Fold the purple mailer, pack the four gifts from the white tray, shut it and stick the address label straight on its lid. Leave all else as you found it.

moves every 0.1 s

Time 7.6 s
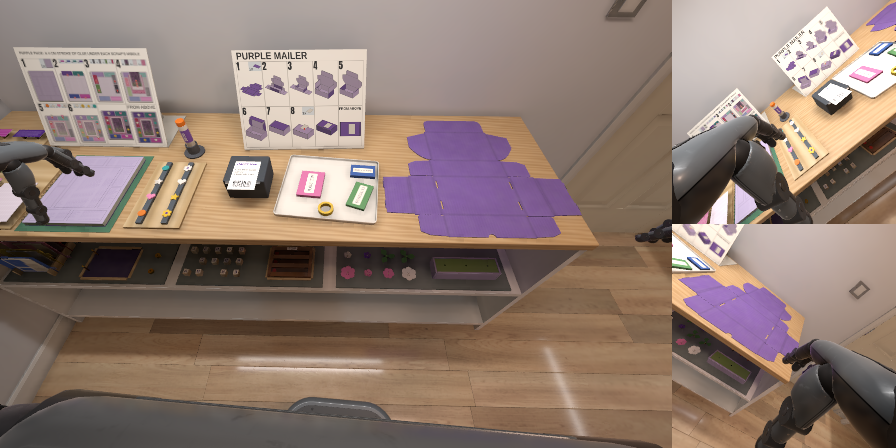C554 R648614310493600499512501599096t517487622i529606624m506607625r482607621e602605220 L371597344498600499492499400096t517513622i529394624m506393625r482393621e387598243

hold
R488499500500499500500 L511501498500501500500
R470499500500498500500 L527503496500503500500
R457499499500498500500 L537504494500505500500
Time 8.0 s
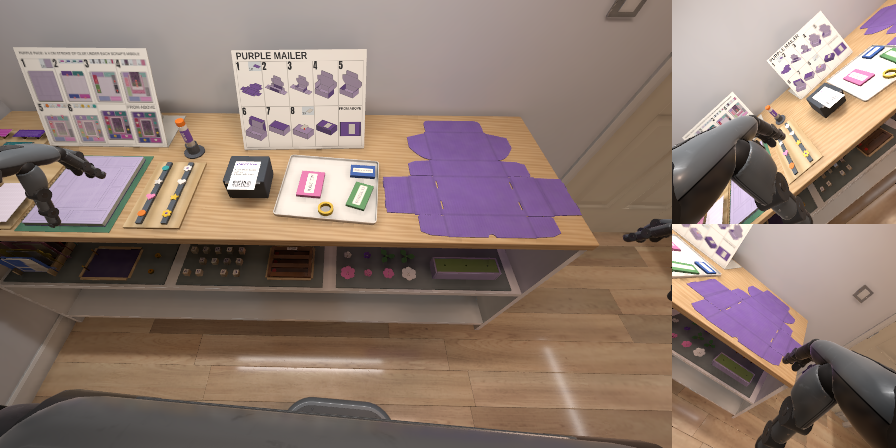C554 R640614310493600499511501599096t517487622i529606624m506607625r482607621e600606218 L379598343497600499489499401096t517513622i529394624m506393625r482393621e388600242

R453497499500498500500 L540503493500506500500
R453497499500497500500 L541503493500505500500
R454498499500497501500 L541503493500505500500
R455498499500497501500 L541503494500505499500
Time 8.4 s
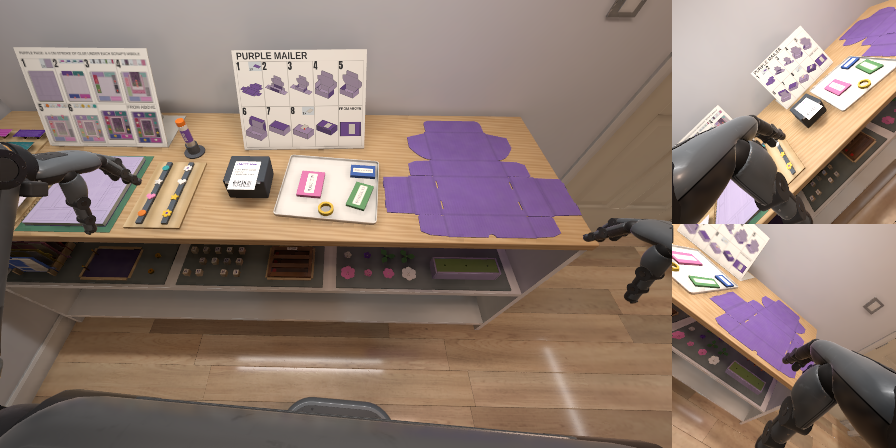C554 R620613310493600499507501600096t517487622i529606623m506607625r482607621e594610214 L397599340497600500481499402096t517513622i529394624m506393625r482393621e391603239

R455497499 L542503494500506499500
R455497499500497500500 L541503494499506500500
R455497499 L540503493500505500500
R469496500501498499500e470520516 L532503495500504499500
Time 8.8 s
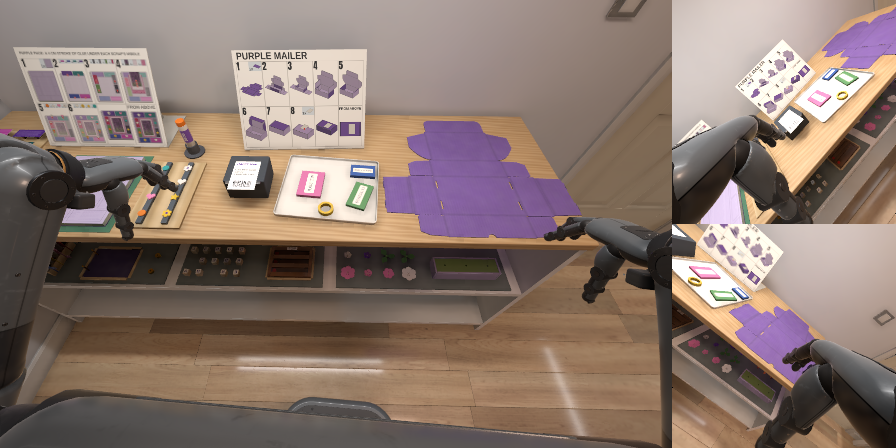C554 R601611309494600499504501600096t517487622i529606623m506607625r482607621e589612211 L414601337497600500474499403096t517513622i529394623m506393625r482393621e393605237

R484497500e434538549 L520502497
R486500500499499501500e417535566 L511501499500502500500
R484502501e430517557 L507501500
R486501500498499501500e448504542 L507501499500501499500
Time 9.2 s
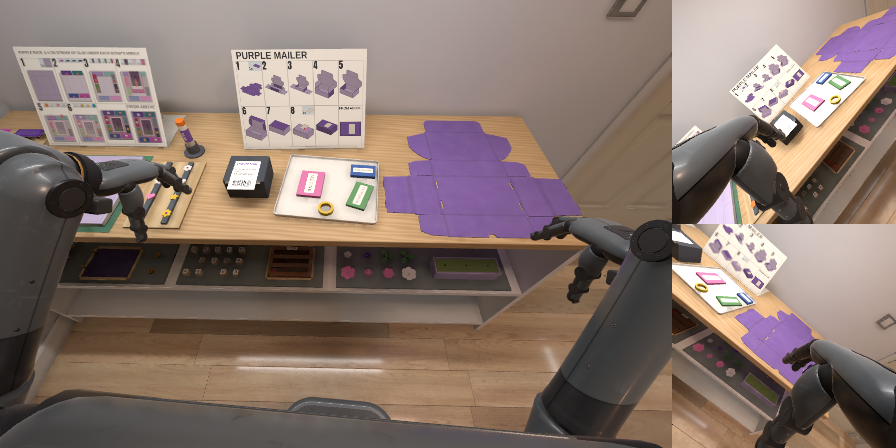C554 R595611309493600500503500600096t517487622i529606623m506607625r482607621e561624231 L420601337497600500472499404096t517513622i529394623m506393625r482393621e394605237

R491500498499499500500e458498533 L509500498500501499500
R493500498499499500500e462495529 L510500497500501500500
R494500500e473495521 L510500498500501500500
R496500501 L509501499500501500500
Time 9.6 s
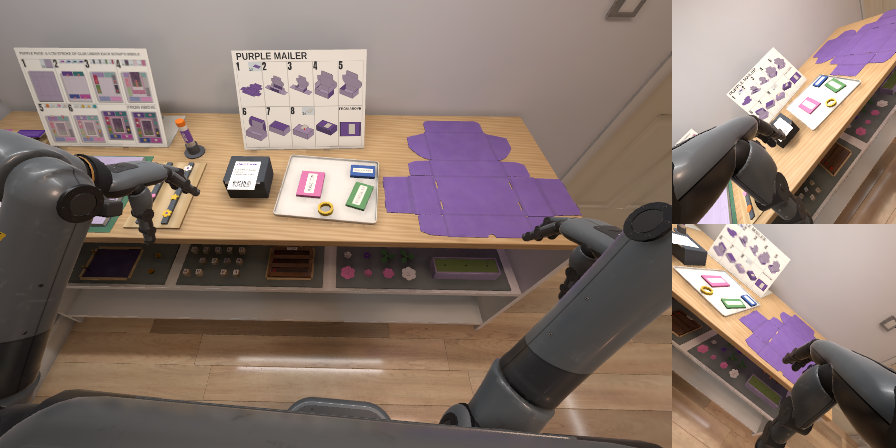C554 R592611309493600499502501600096t517487622i529606623m506607625r482607621e545623244 L423601336497600500470499405096t517513622i529394623m506393625r482393621e394606238

L507501500500501500500
L504500499
hold
hold
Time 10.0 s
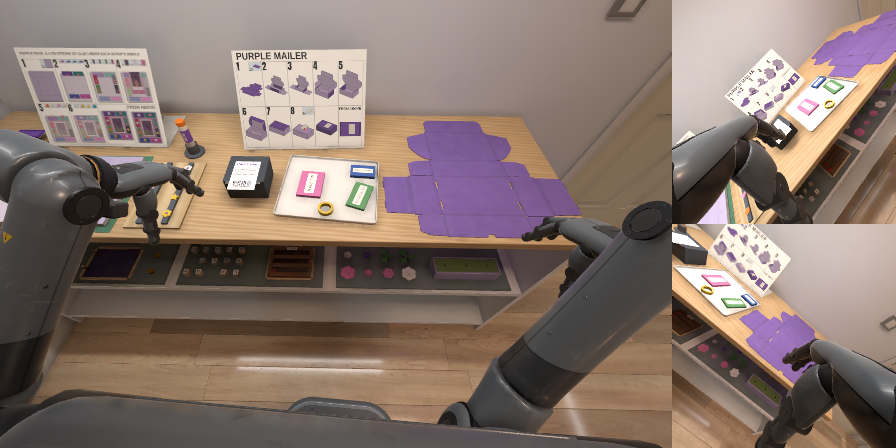C554 R592611309493600499502501600096t517487622i529606623m506607625r482607621e544623244 L425601336497600500470499405096t517513622i529394623m506393625r482393621e394606238

hold
hold
hold
B500500497
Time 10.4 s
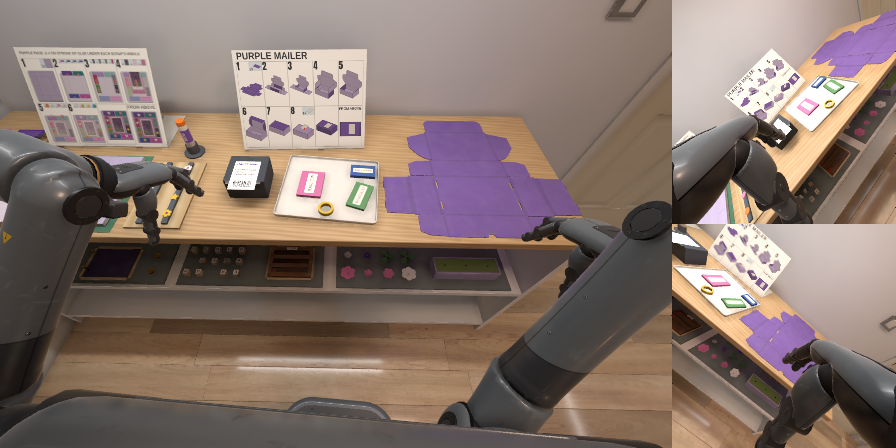C554 R592611309493600499502501600096t517487622i529606623m506607625r482607621e544623244 L425601336497600500470499405096t517513622i529394624m506393625r482393621e394606238

B500500491
B500500481
B500500471
L502500501 B500500462
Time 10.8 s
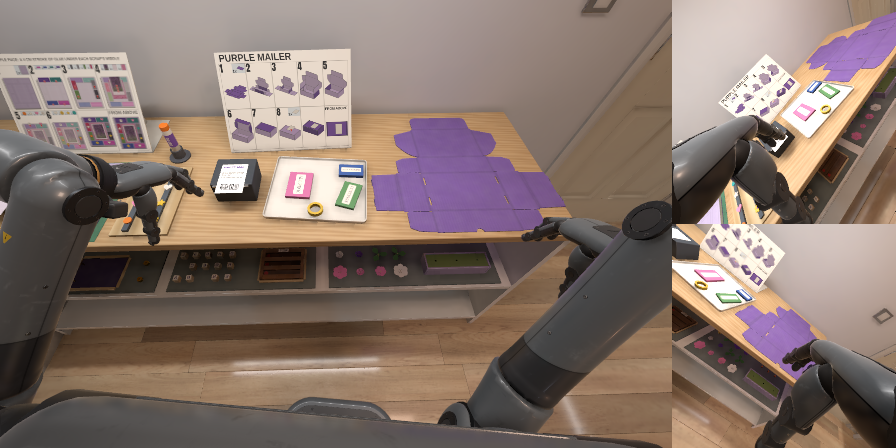C554 R592611309493600499502501600096t517487622i529606623m506607625r482607621e544623245 L425601336497600500470499405096t517513622i529394624m506393625r482393621e394606236

R501500499 B500500455
R501500499e497499503 B500500448
R501500499 L500500500500501500500 B500500442
L500500500 B500500435
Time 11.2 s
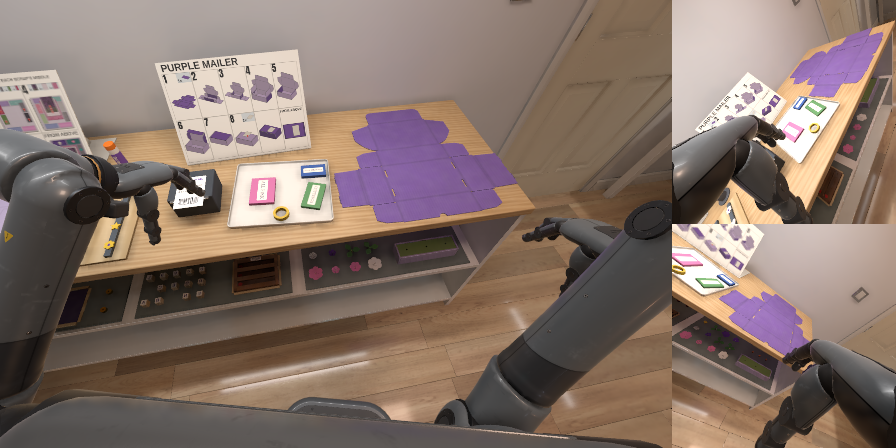C554 R592611309493600499502501600096t517487622i529606623m506607625r482607621e543622246 L425602336497600500469499405096t517513622i529394624m506393625r482393621e394606236

B500500430
B500500425
L502499500 B500500421
R501500499 B500500418
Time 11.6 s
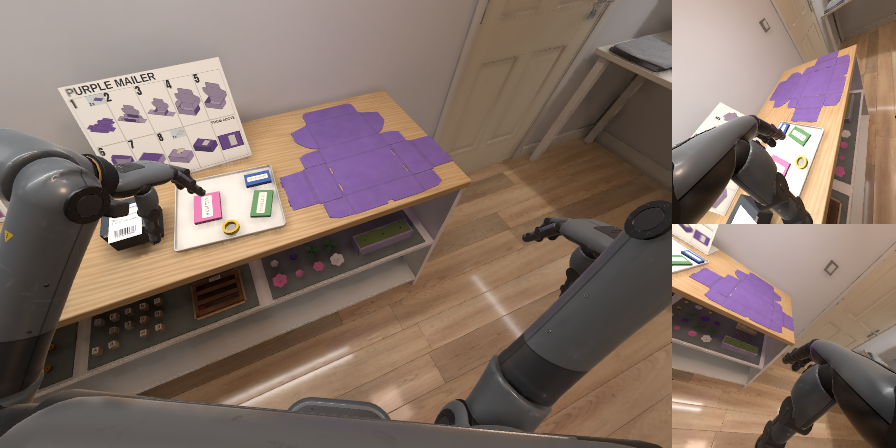C554 R592611309493600499502501600096t517487622i529606623m506607625r482607621e543622246 L426601336498600500469499405096t517513622i529394623m506393625r482393621e394606235

B500500417
B500500416
B500500416
B500500416
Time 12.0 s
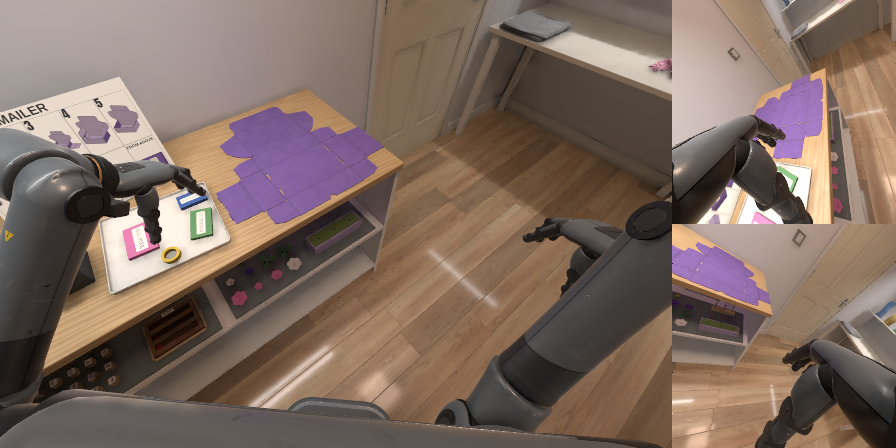C554 R592611309493600499502501600096t517487622i529606623m506607625r482607621e543622246 L426601336497600500469499405096t517513622i529394623m506393625r482393621e393606235

B500500419
B500500422
B500500426
B500500431
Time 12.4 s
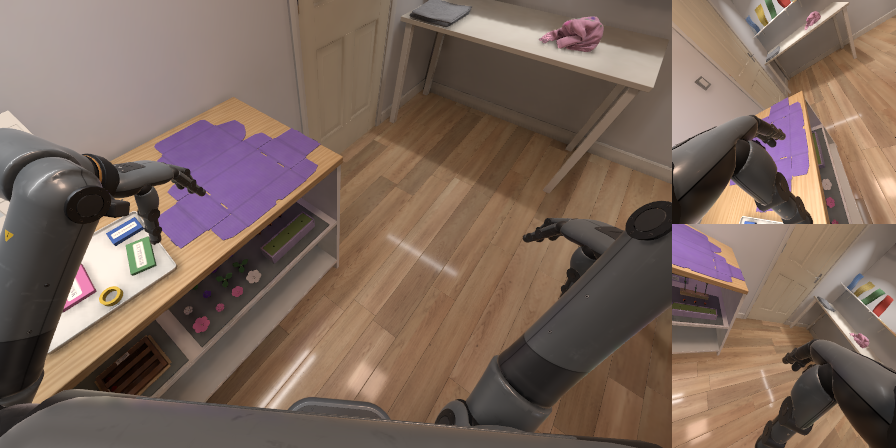C554 R592611309493600499502501600096t517487622i529606623m506607625r482607621e544622245 L426601336497600500469499405096t517513622i529394623m506393625r482393621e394606238

L499500499 B500500437
R499500500 B500500444
B500500451
B500500458
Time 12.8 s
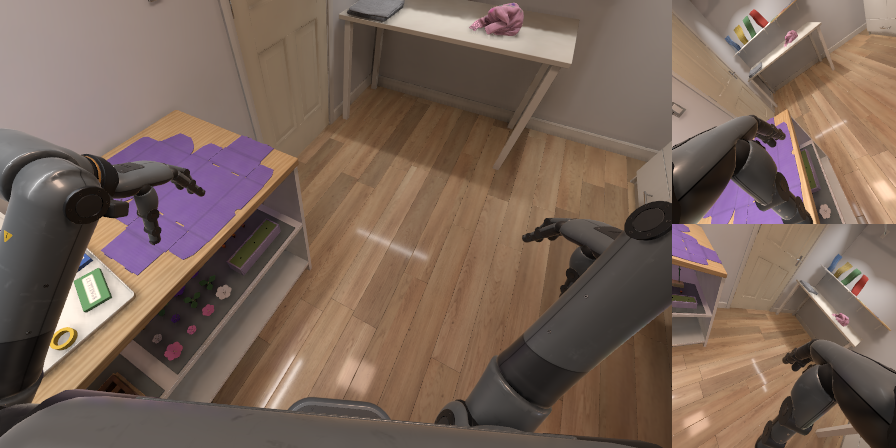C554 R592611309493600499502501600096t517487622i529606623m506607625r482607621e543622245 L425601336497600500469499405096t517513622i529394623m506393625r482393621e394606236

B500500466
R500500501 B500500475
L499500500 B500500484
R499499501 L498500499500499500500
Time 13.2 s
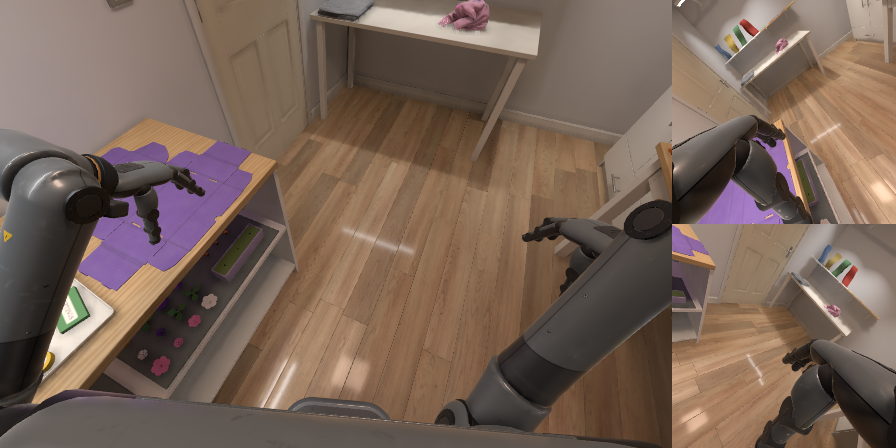C554 R592611309493600499502501600096t517487622i529606623m506607625r482607621e543622245 L425601336497600500469499405096t517513622i529394623m506393625r482393621e394606238

B504500499
R499500500 B513500501
B524500500
B535500500
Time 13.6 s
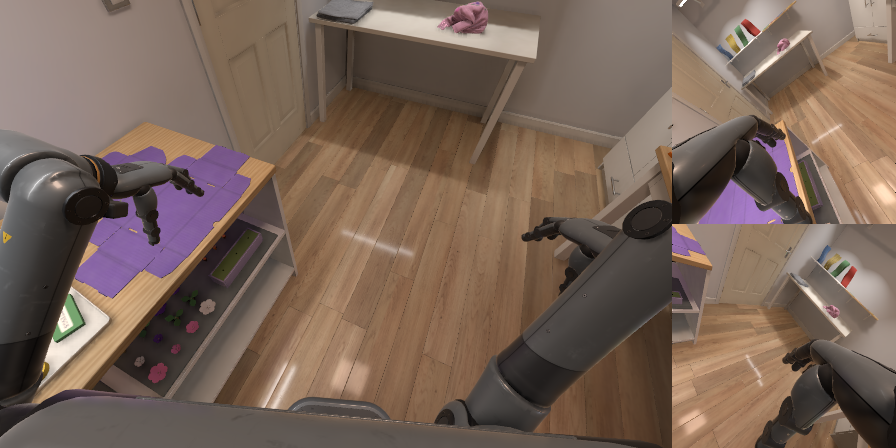C554 R592611310493600499502501600096t517487622i529606623m506607625r482607621e544622244 L425601336497600500470499405096t517513622i529394623m506393625r482393621e394606237

B544500500
B552500500
B559500500
B564500500
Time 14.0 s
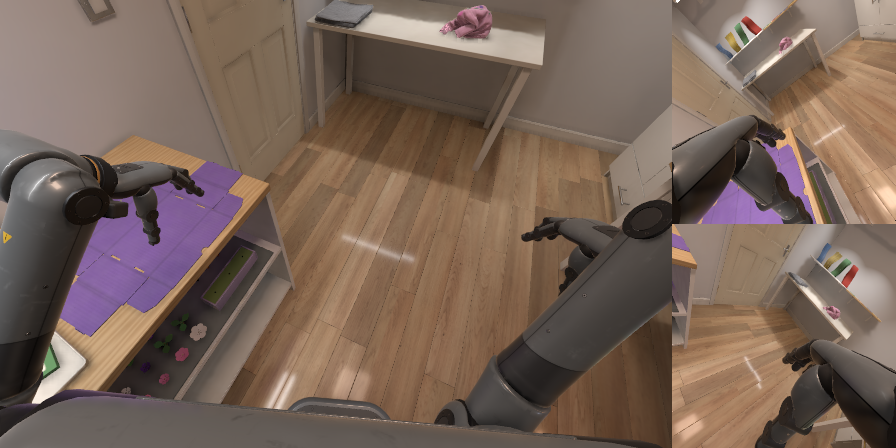C554 R592611309493600499502501600096t517487622i529606623m506607625r482607621e544622245 L425601336497600500470499405096t517513622i529394623m506393625r482393621e394606238

B567500500
B568500500
B567500500
B564500499
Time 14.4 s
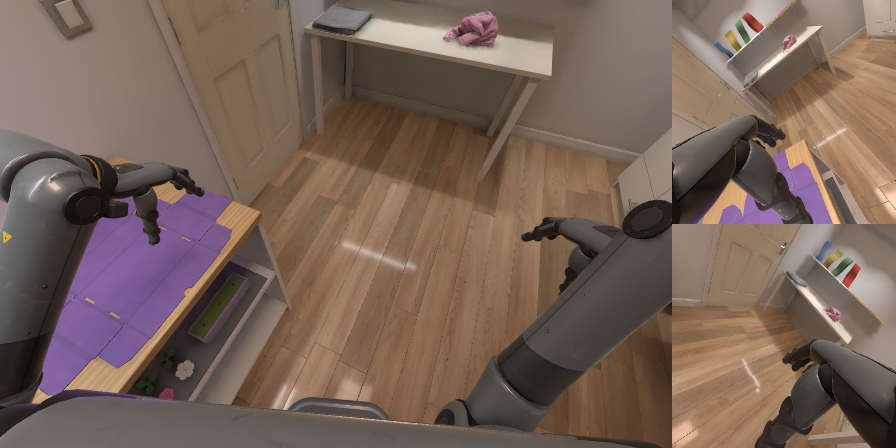C554 R592611309493600499502502600096t517487622i529606623m506607625r482607621e543622241 L425601336497600500470499405096t517513622i529394623m506393625r482393621e394606234

B559500499
B553500500
B545500500
B537500500
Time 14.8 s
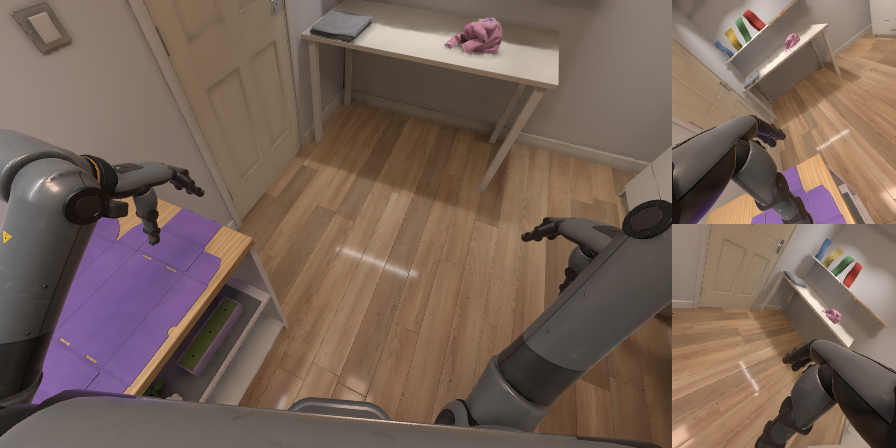C554 R592611309493600498502502600096t517487622i529606623m506607625r482607621e544622244 L425602336497600499470499405096t517513622i529394623m506393625r482393621e394606237

B526500500
B515500500
B505500501
B502500506
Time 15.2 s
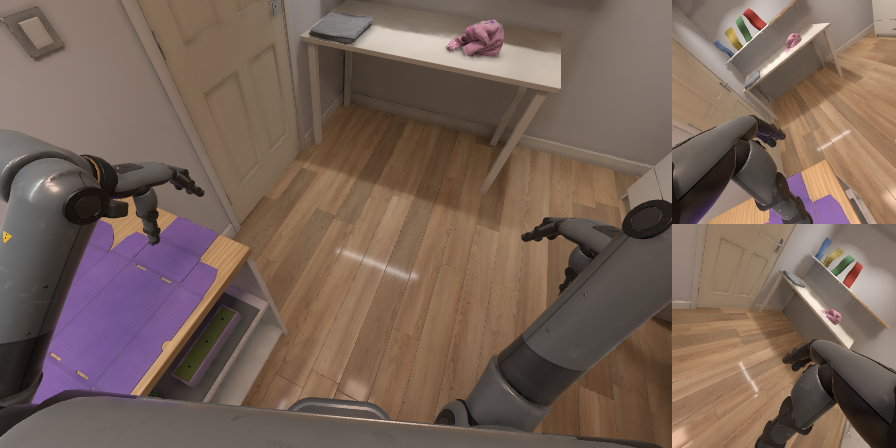C554 R592611309493600499502502600096t517487622i529606623m506607625r482607621e544622244 L425601336497600499470499405096t517513622i529394623m506393625r482393621e394606238

B503500514
B505500524
R499501503 B507500533
L499501501 B510500541
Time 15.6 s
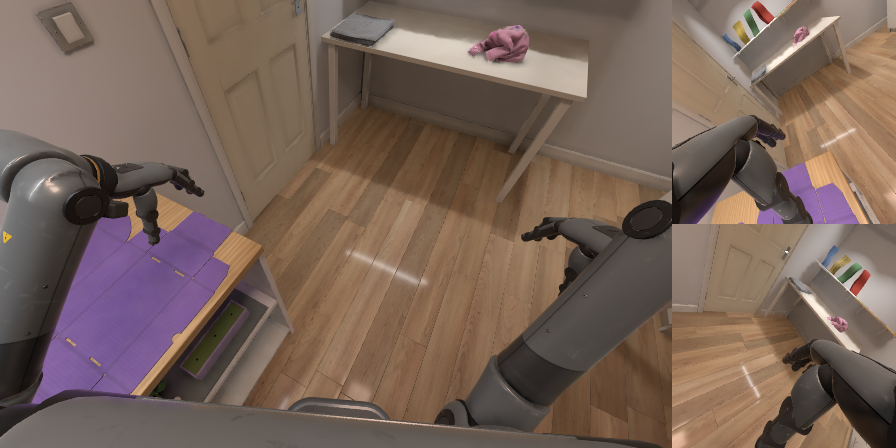C554 R592611309493600499502501600096t517487622i529606623m506607625r482607621e544622243 L425601336497600500470499405096t517513622i529394623m506393625r482393621e394606239

R499499500500499500500 B512500548
R499499500 L499500499 B513501555
B514501562
B516501567
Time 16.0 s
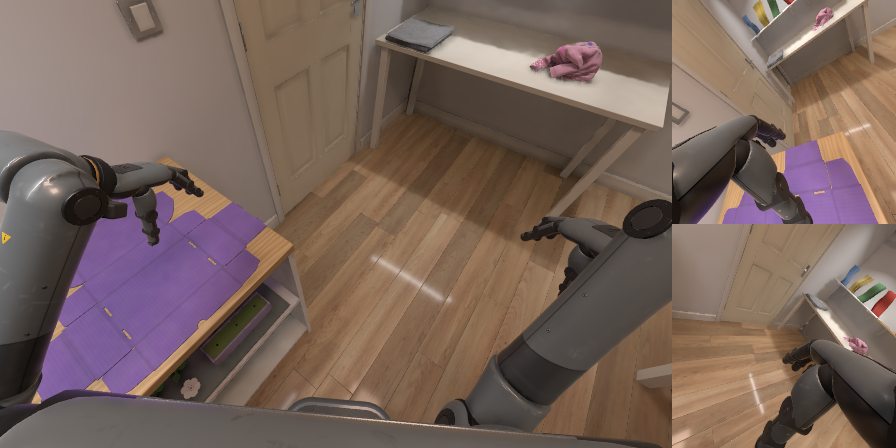C554 R592611309493600499501501600096t517487622i529606623m506607625r482607621e544622243 L425601336497600500470499405096t517513622i529394623m506393625r482393621e394606239

B517501571
L499500500 B518501576
B519501580
R499500500 B520502582
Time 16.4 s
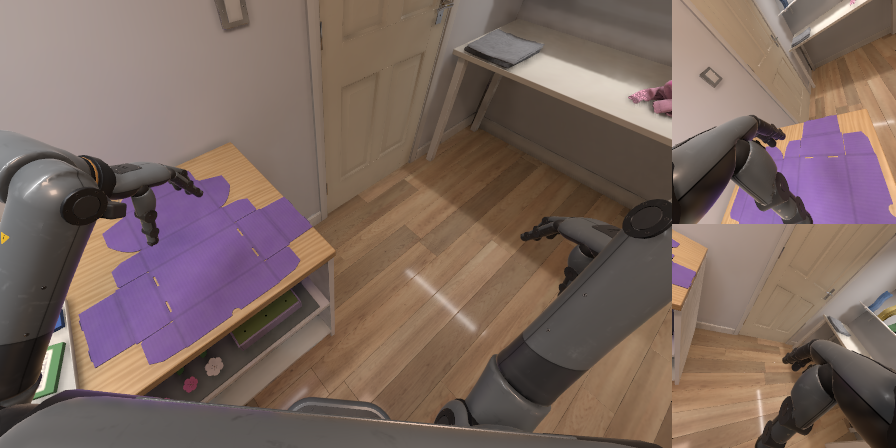C554 R591611309493600499501501600096t517487622i529606623m506607625r482607621e544622242 L424601336497600500470499405096t517513622i529394623m506393625r482393621e395606240

B520502584
B520502584
B520502584
B520502583
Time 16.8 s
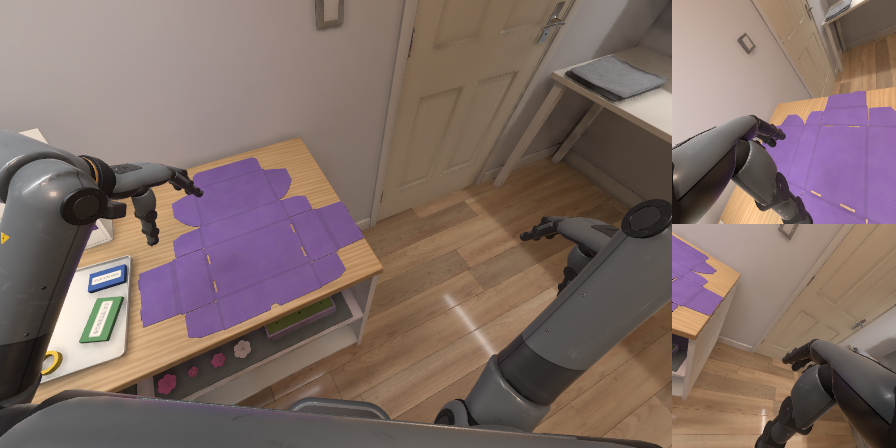C554 R591611309493600499501501600096t517487622i529606623m506607625r482607621e544622245 L424601336497600500470499405096t517513622i529394623m506393625r482393621e394606237

B520502581
B519502577
B518501573
B517501569
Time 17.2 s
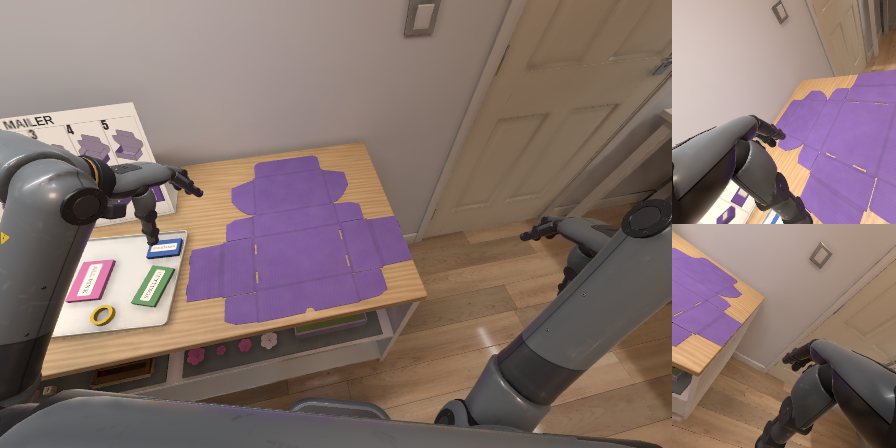C554 R591611309493600499501501600096t517487622i529606623m506607625r482607621e544622243 L425601335497600500470499405096t517513622i529394623m506393625r482393621e395606239

B516501565
B514501559
L500500500 B512501552
R501500499 B511501544
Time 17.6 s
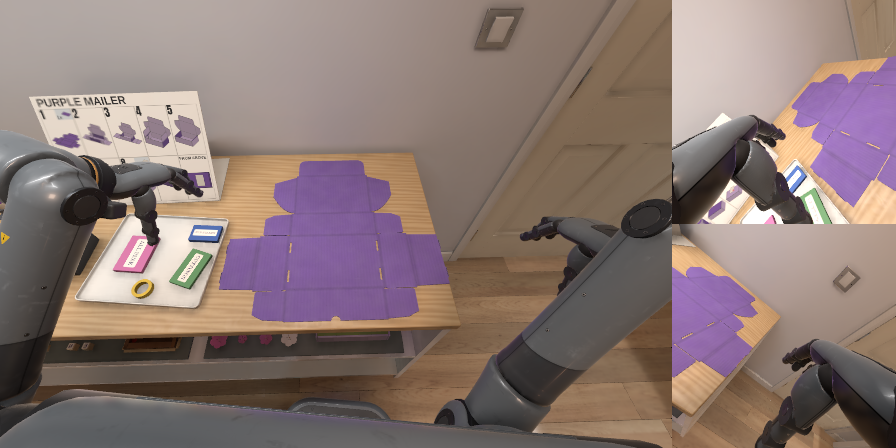C554 R591611309493600499501501600096t517487622i529606623m506607625r482607621e544622243 L425602336497600500470499405096t517513622i529394623m506393625r482393621e395606238

B509501537
R501500499 L501500500 B507501529
B505501521
L501499500 B503501512
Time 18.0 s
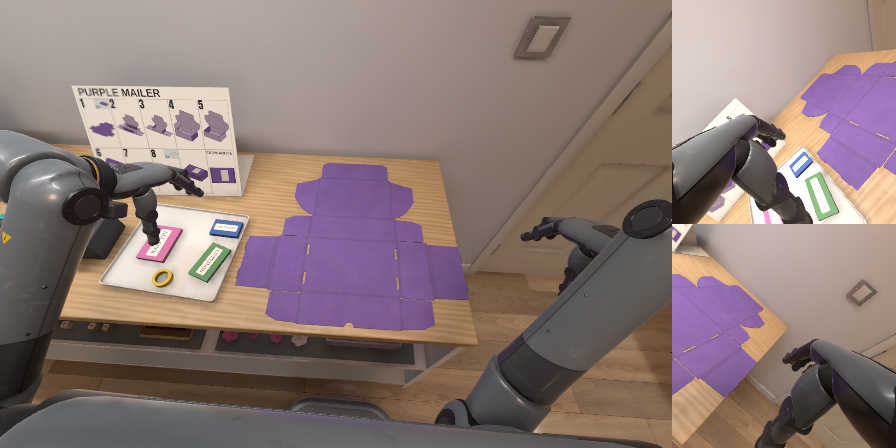C554 R592611309493600499501501600096t517487622i529606623m506607625r482607621e544622244 L425602336497600500470499405096t517513622i529394623m506393625r482393621e394606238

R501499499500501500500 L501499500
hold
R501500499
hold
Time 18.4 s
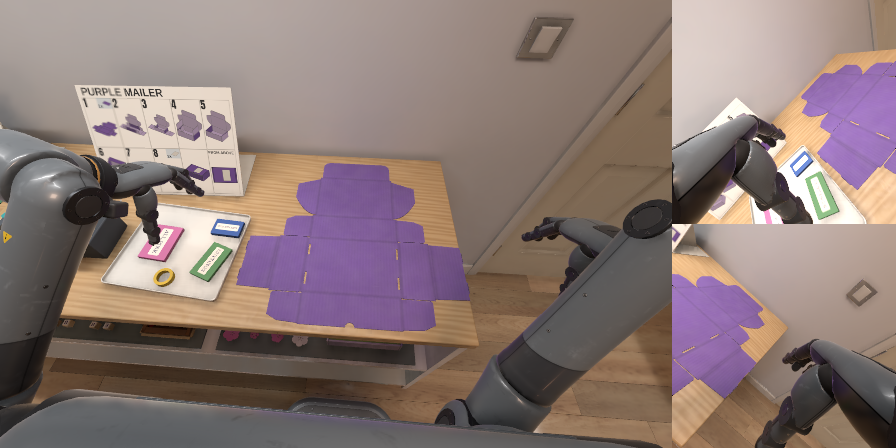C554 R592611309493600499502501600096t517487622i529606623m506607625r482607621e544622245 L425601336497600500470499405096t517513622i529394623m506393625r482393621e394606238

hold
B500500500
Rm500497500
Rm500481498r501487502
Rm500453484r503461495
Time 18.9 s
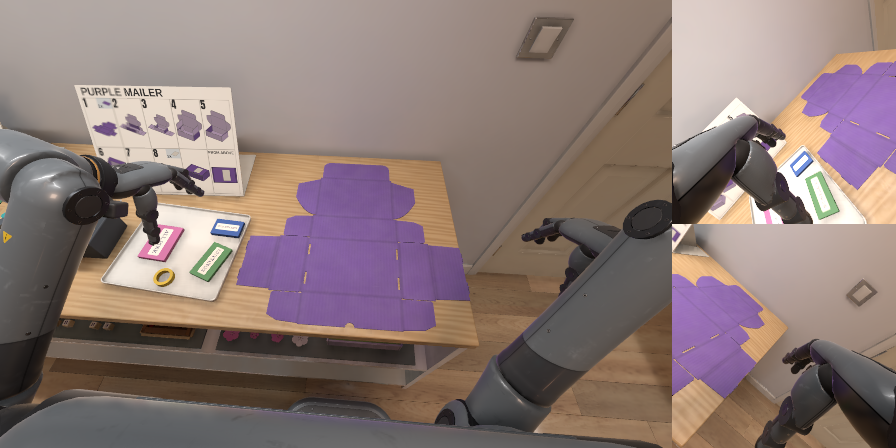C554 R592611309493600499502501600096t517487622i529606623m506600624r482604622e544622245 L425601336497600500470499405096t517513622i529394623m506393625r482393621e394606238

Ri500499500m500444461r505440469
Rm500461456r504450451
Rm500485468r501476455
hold
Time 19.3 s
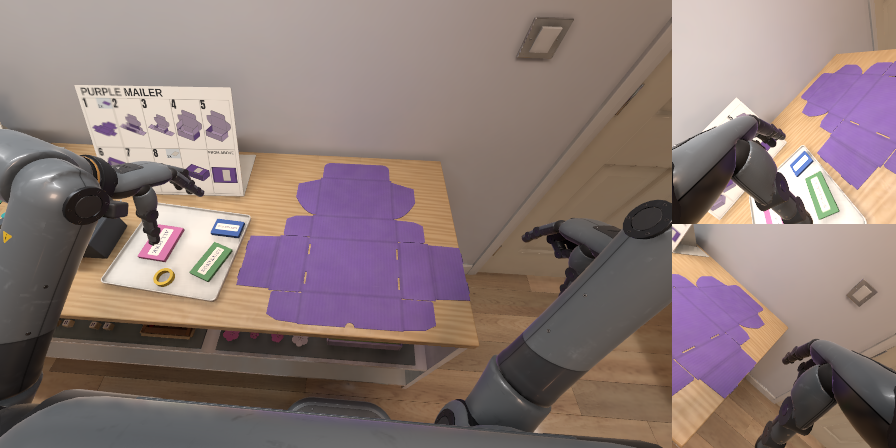C554 R592611309493600499502501600071t517487622i529605624m506544577r487540572e544622245 L425601336497600500470499405096t517513622i529394623m506393625r482393621e394606238

hold
Rr500500497
Rr500500498 Lt509495502i500496498m500499500
Lt540471501i502485493m500489498r500496499
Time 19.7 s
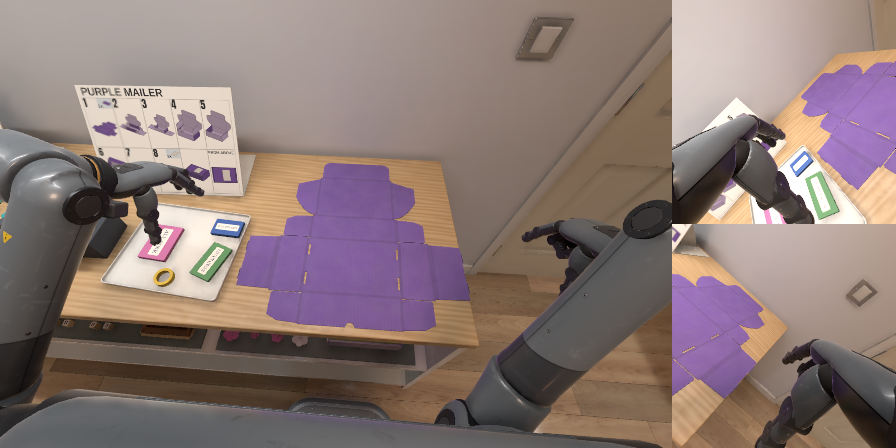C554 R592611309493600499502501600071t517487622i529605624m506544575r487540567e544622245 L425601336497600500470499405096t523510623i529393623m506392625r482393621e394606238

Lt558441486i503476486m500477494r499485494
Lt547417465i503470479m500464484r498477488
Lt506414453i503475478m500468481r497475484
Lt484442466i502486486m500483488
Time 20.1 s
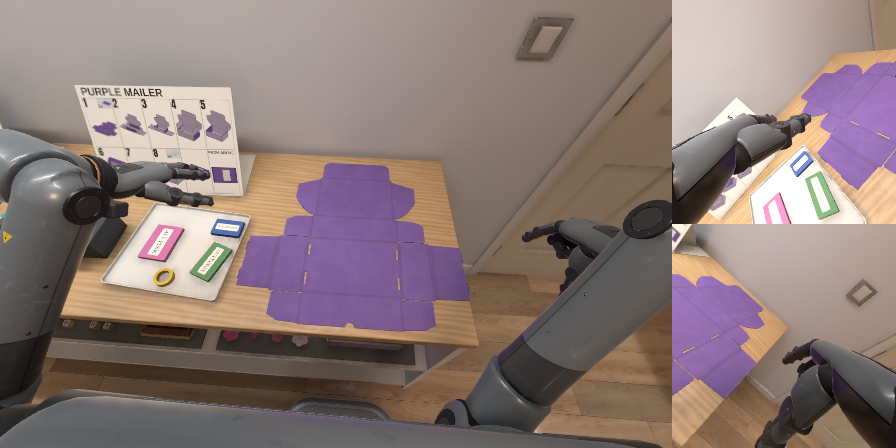C554 R592611309493600499502501600071t517487622i529605624m506544575r487540567e544622245 L425601336497600500470499405041t578415583i533361601m506353607r479366607e394606238

Lt480472484m500492492r499489491
Lt491494498i500504504m500500499
Lt496509508i497527520m500529517r501511508
Lt490524513i494559527m500575516r505555519
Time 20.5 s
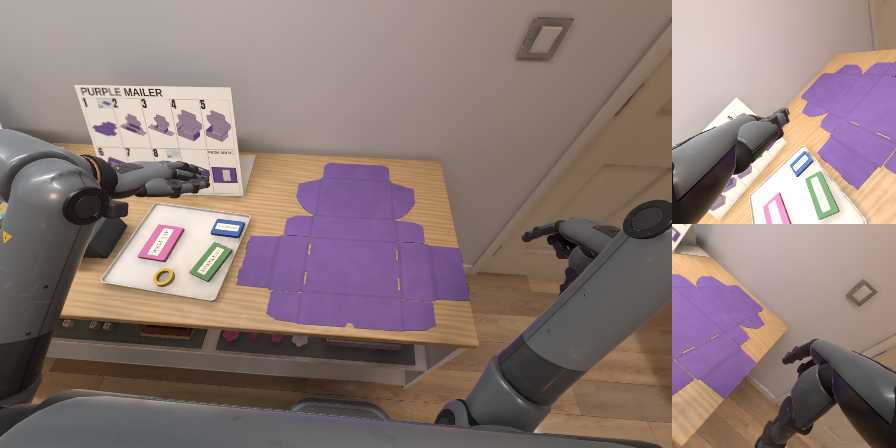C554 R592611309493600499502501600071t517487622i529605624m506544575r487540567e544622245 L425601336497600500470499405015t562406581i531379616m506368617r480368608e394606238

Lt479536511i492577516m500597479r508590494
Lt467543499i494561502m500570456r506580455
Lt471534494m500529461
Lt483520496m500506485
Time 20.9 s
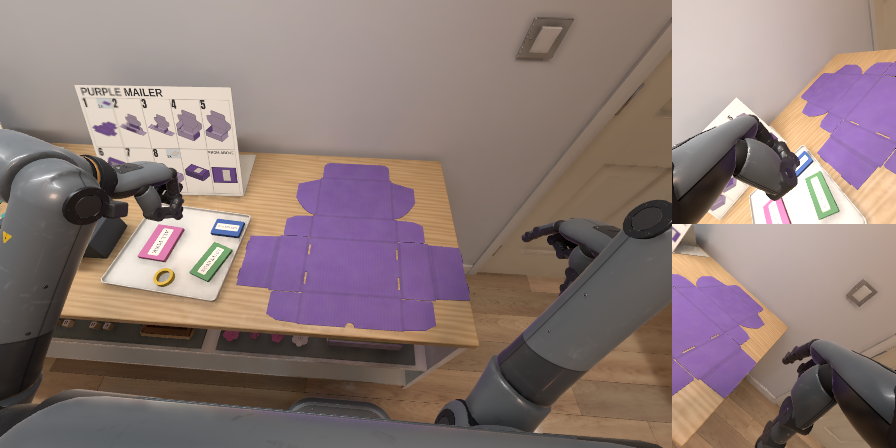C554 R592611309493600499502501600071t517487622i529605624m506544575r487540567e544622245 L425601336497600500470499405000t535447587i523456623m506454582r487459576e394606238

Lt490505493i500498501m500502493
Lt490503494i501492503r500500496
Lt490503496i501491504
R499500502500501499500 Lt490504495
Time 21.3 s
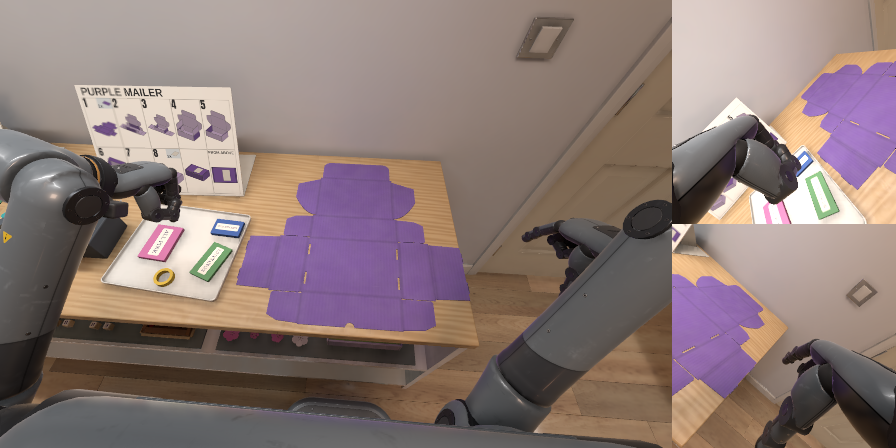C554 R592611309493600499502501600071t517487622i529605624m506544575r487540567e544622245 L425601336497600500470499405000t535451587i522465618m506456576r487460568e394606238

R498501504499503498500e504502493 Lt490503495i501490505
R496503506498505497500e507503488 Lt490503494i501489505
R494504509498507496500e509503484 Lt490503496i501489505
R491506511499507496500e509503481 Lt490502494
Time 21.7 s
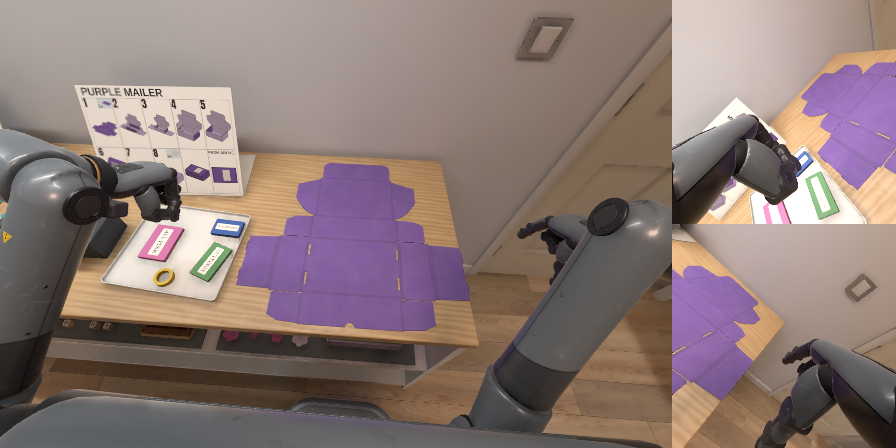C554 R590612312497600497509504600071t517487622i529605623m506544575r487540567e546623241 L425601336497600500470499405000t534452586i523464619m506456575r487460567e394606238

R487508511500507495500e510503476 Lt490503496
R481511511500507494500e511503472 Lt490502494
R474515511501507494500e512501469 Lt490503496
R468519509503505495500e512500466 Lt490502494
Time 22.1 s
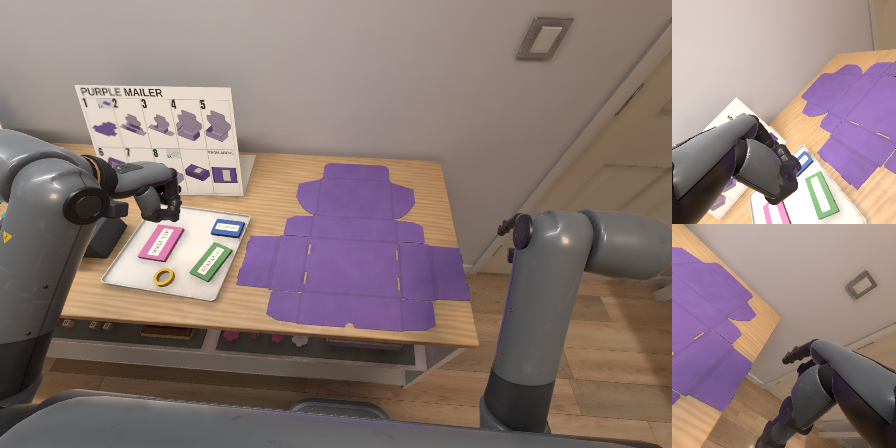C554 R581618317506600497521502598071t517487622i529605623m506544575r487540567e551624229 L425601336497600500470499405000t534452586i523464619m506456575r487460567e394606238

R461522505504503496500e512498463 Lt490503496
R455525500504501498500e512495462 Lt490502494
R449527495504499499500e512492462 Lt490503496
R444527488504497501500e511490462 Lt490502494
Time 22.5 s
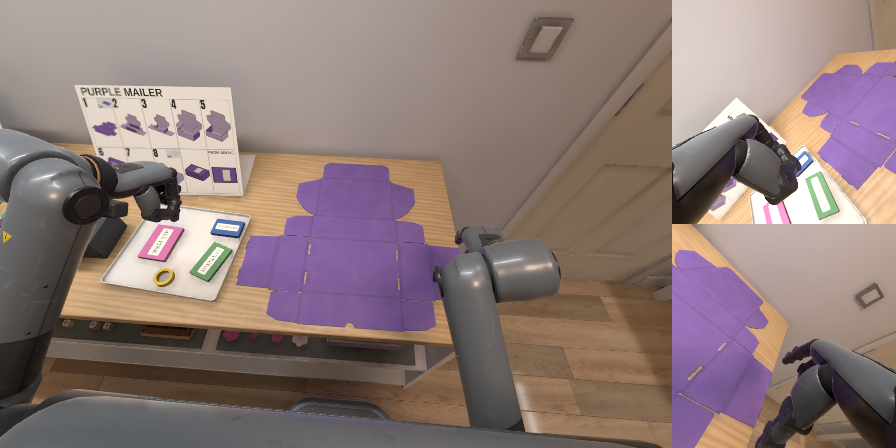C554 R561628317510599503521495598071t517487622i529605623m506544575r487540567e556622214 L425601336497600500470499405000t534452586i523464619m506456575r487460567e394606238

R442526482504496504500e510489464 Lt490503496
R443525478503495506500e509488467 Lt490502494
R446522475503495507500e508488470 Lt490503496
R452517473502495508500e507488474 Lt490502494
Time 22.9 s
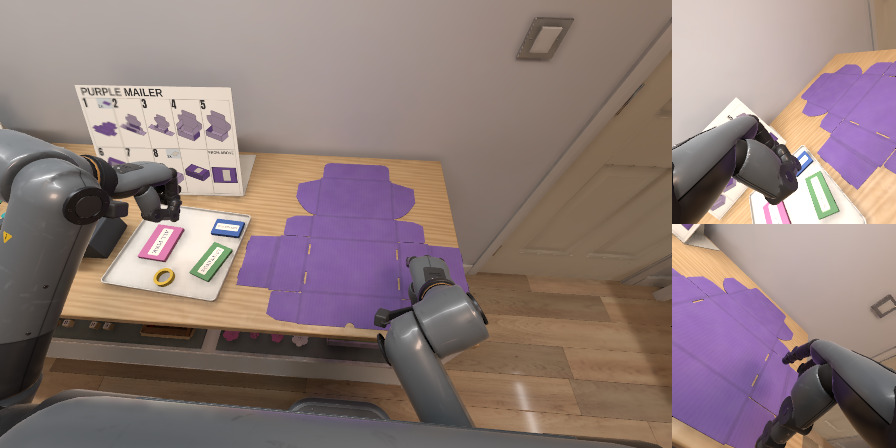C554 R537638307502600508515492598071t517487622i529605623m506544575r487540567e560617200 L425601336497600500470499405000t534452586i523464619m506456575r487460567e394606238

R459513475501496507500e506489479 Lt490503496
R468509479500496506500 Lt490502494
R478506485500497505500e503494490 Lt490503496
R489503492 Lt490502494
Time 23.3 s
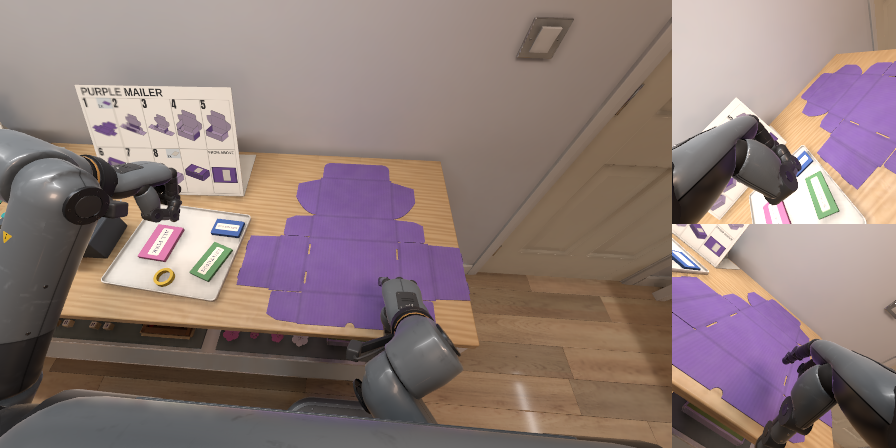C554 R524642299494599509511492599071t517487622i529605623m506544575r487540567e562613192 L425601336497600500470499405000t534452586i523464619m506456575r487460567e394606238

Lt490503496
Lt490502494
Lt490503496
Lt490502494
R500500500t500504501i499491501 L505504501500502500500t490503496
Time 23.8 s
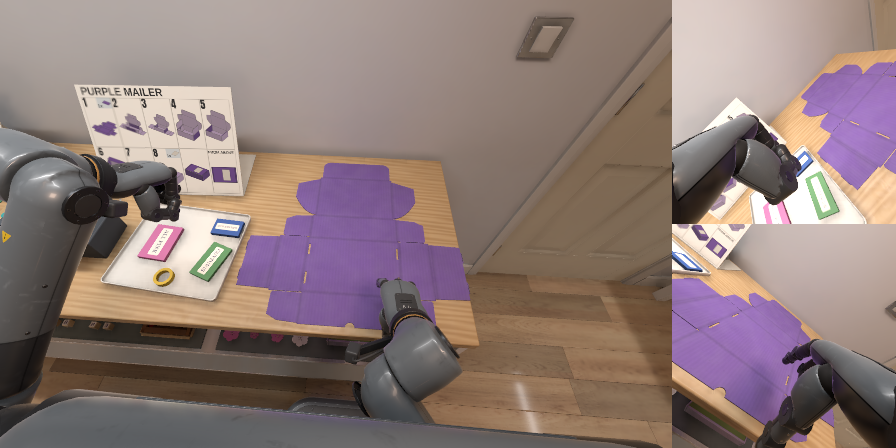C554 R524642299494599508511492599071t517487622i529605624m506544575r487540567e562613192 L425601336497600500469499405000t534452586i523464619m506456575r487460567e394606238

R499503500t500510502i499485502 L518514503500506500500t490502494
R499506501t500510501i499485497 L529522505500510500500t490503496
R499507501t500511500i499487491 L534526505500512500500t490502494
R499506500t500511495i499488485 L534526505500512500500t490503496
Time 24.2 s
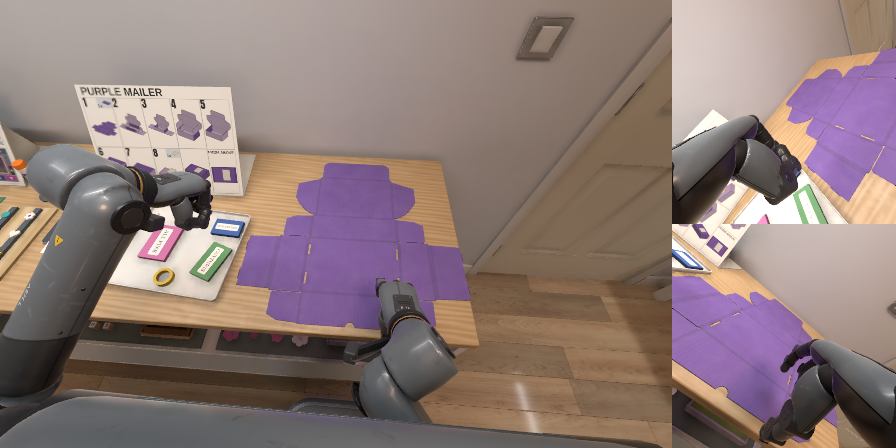C554 R523644299494599508511492599047t517501623i527584618m506544575r487540567e562613192 L438611338497600500456498410000t534452586i523464619m506456575r487460567e395606239

R499506500t500513488i499489488 L534526505500512499500t490502494
R499507500t500512485i500497493 L534526506501512499500t490503496
R499507500t500510489i500497498 L534526506501512500500t490502494
R499506500t500502500i500497499 L534525506500512500500t490503496
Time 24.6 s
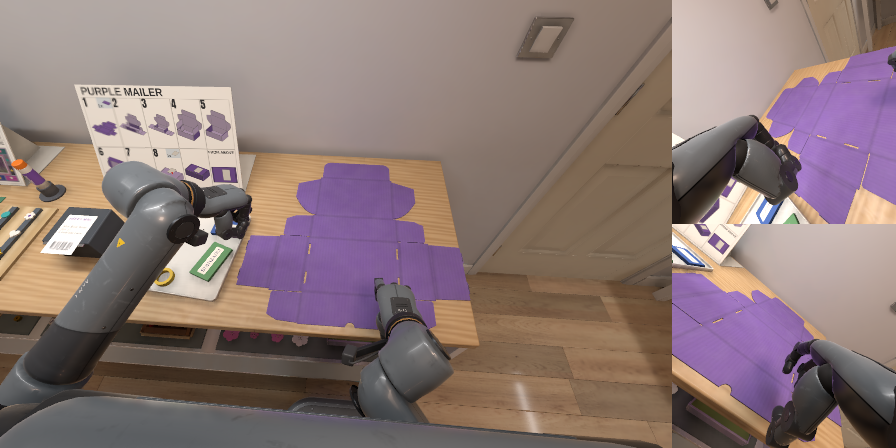C554 R523646299494599508511492599029t517515609i527577609m506544575r487540567e562613192 L451621340497600500442499418000t534452586i523464619m506456575r487460567e397608243

R499506500t500505503i499489498m500500498r500500498 L534525506500512499500t490502494
R499507500t500502498i500498500m500499500r500500499 L533525506500512499500t490503496
R499507500t500501496r500500501 L533525505500512499500t490502494
R498506500m500500501r500500501 L533526504500512500500t490503496
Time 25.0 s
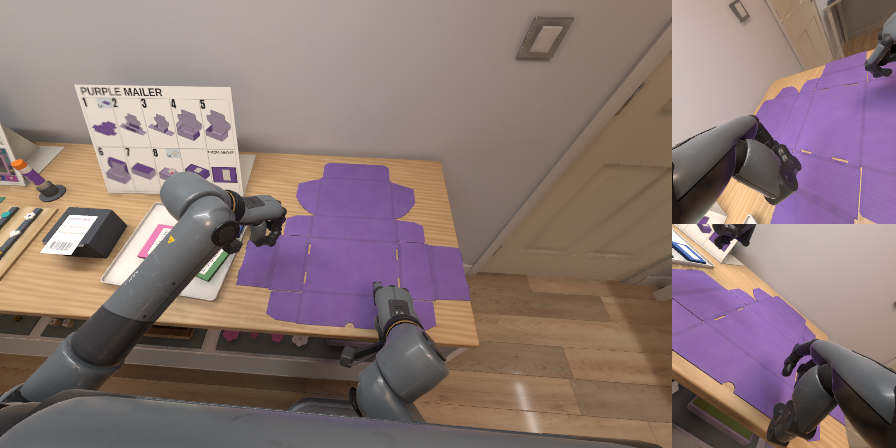C554 R522650299494599508511492599024t517518608i526572608m506543575r487540567e562613192 L468633342497600500427498432000t534452586i523464619m506456575r487460567e401610250

R498506500t500501499 L534526505501512500500t490502494e515507514
R499507500 L534525505501512499500t490503496
R500507500 L533525505500512499500t490502494
R499506500 L532525505500512500500t490503496
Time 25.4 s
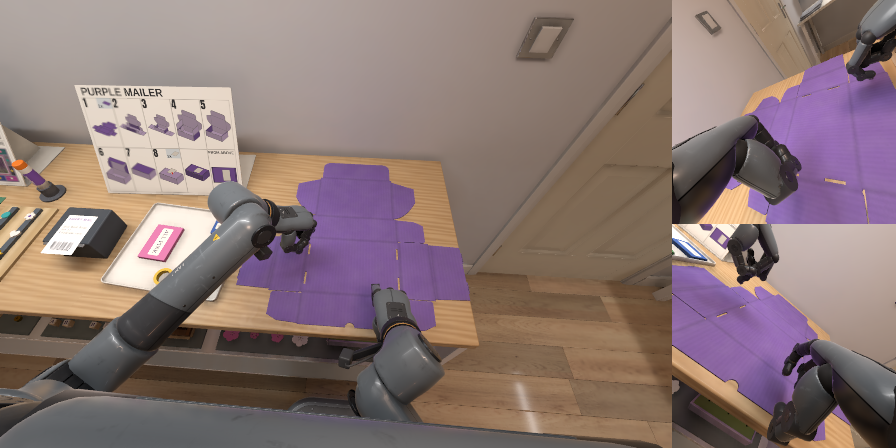C554 R522653299494599508511492599023t517519608i526573609m506544575r487540567e562613192 L483645343498600501416498446000t534452586i523464619m506456575r487460567e407613257

R498506500 L533525506500512500500t490502494
R498505500 L528521505500510499500t490503496
R500503500 L515512502t490502494
L504503500t490503496
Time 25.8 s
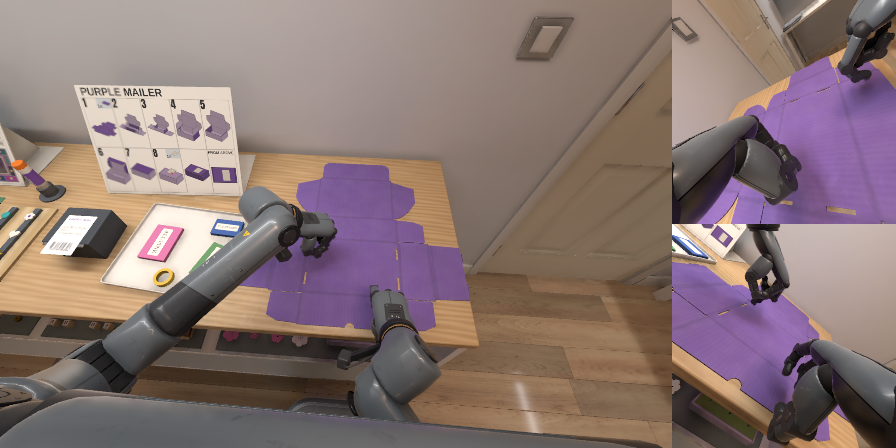C554 R521654299494599508511492599023t517519608i526573609m506544575r487540567e561613191 L493652344498600501410499456000t534452586i523464619m506456575r487460567e412614263

L500499499501500500500t490502494
Lt490503496
L499500500t490502494
R500500500 Lt490503496
